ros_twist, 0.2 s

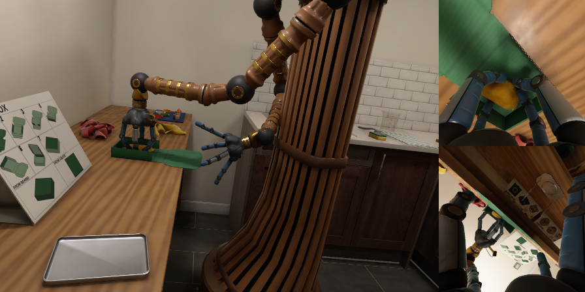R 337 -105 864, 88 -24 -41, 27 96 0, 195, tips 0 -110 179, 143 0 160, 1 110 179, -145 0 158. L 625 -165 869, 0 0 -100, 27 96 0, 81, tips 0 15 179, 29 0 179, 0 -85 179, -29 1 179. Camera 733 1163 1297, -33 -90 -28, -94 30 13

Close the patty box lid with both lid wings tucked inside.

right_twist: {linear: {x: -0.014, y: 0.012, z: -0.030}, angular: {x: 0.02, y: -0.04, z: 0.00}}
right_gripper: {position: 0.195}
right_thumb: {thumb_x: 0.000, thumb_y: 0.000, thumb_z: 0.000}
right_index: {index_x: 0.000, index_y: 0.000, index_z: 0.000}
right_middle: {middle_x: 0.000, middle_y: 0.000, middle_z: 0.000}
right_ring: {ring_x: 0.000, ring_y: 0.000, ring_z: 0.000}
left_twist: {linear: {x: -0.025, y: 0.009, z: 0.092}, angular: {x: 0.04, y: 0.00, z: -0.09}}
left_gripper: {position: 0.080}
left_thumb: {thumb_x: 0.000, thumb_y: 0.000, thumb_z: 0.000}
left_index: {index_x: 0.000, index_y: 0.000, index_z: 0.000}
left_middle: {middle_x: 0.000, middle_y: 0.000, middle_z: 0.000}
left_ring: {ring_x: 0.000, ring_y: 0.000, ring_z: 0.000}
